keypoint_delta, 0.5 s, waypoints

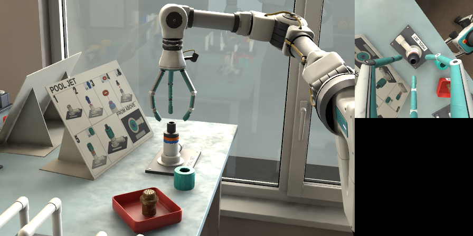R -8 473 1460, 0 100 0, 8 0 -100, 75, tips 0 -44 199, 38 22 199, -38 22 199. Base. Camera 638, 1 31 95, 100 -2 0

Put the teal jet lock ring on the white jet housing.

R516499441449500486552500515t500500500i500500500m500500500 B500500500
